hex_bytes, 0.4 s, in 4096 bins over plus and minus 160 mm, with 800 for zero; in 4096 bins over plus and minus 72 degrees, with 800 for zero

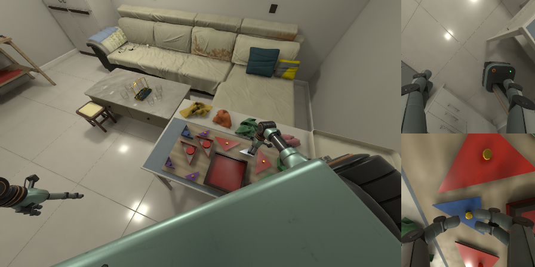R 343 807 412, -4 100 -5, -50 -6 -87, 22, tips 0 -22 130, 12 17 130, -12 18 131. L -573 605 69, 0 100 0, 94 0 34, 126, tips 0 75 145, 12 -74 147, -12 -74 147. Base. Head -20 56. Camera 1635, 0 83 56, 100 0 0

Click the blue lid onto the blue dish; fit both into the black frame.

7EF7DF882800800800DD28008187F38007DF7EF8007E77F2800800800800800800000800800800800800800800800800800800800800800
